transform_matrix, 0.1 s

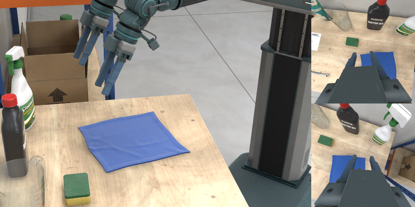R 870 -302 1159, 39 -24 -89, -52 -86 0, 42. L 971 -135 1159, 39 -24 -89, -52 -85 0, 42. Camera 1898 641 1786, -73 -48 -49, -56 83 2
right matrix: 0.765 -0.516 0.386 0.870 -0.459 -0.857 -0.236 -0.302 0.453 0.003 -0.892 1.159; gripper: 0.042
left matrix: 0.760 -0.521 0.388 0.971 -0.464 -0.854 -0.237 -0.135 0.454 0.000 -0.891 1.159; gripper: 0.042

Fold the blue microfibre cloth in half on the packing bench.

right matrix: 0.765 -0.516 0.386 0.870 -0.459 -0.857 -0.235 -0.302 0.452 0.003 -0.892 1.131
left matrix: 0.761 -0.521 0.386 0.971 -0.465 -0.854 -0.235 -0.135 0.452 -0.001 -0.892 1.131
